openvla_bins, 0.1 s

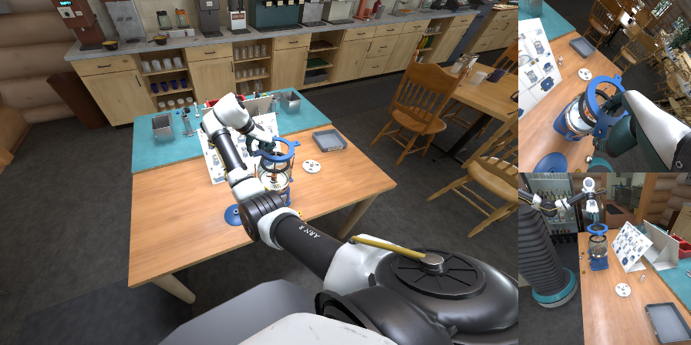R -1 -78 737, -6 69 72, 93 -23 30, 44, tips 14 18 124, 24 77 126, 6 77 125, -10 41 56, -22 41 51. Base. Head -25 48. Camera 839, 0 -67 -74

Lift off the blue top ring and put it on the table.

129 128 127 127 126 127 77 128 128 128 128 128 128 128 128 128 128 128 128 128 128 128 128 128 128 128 128
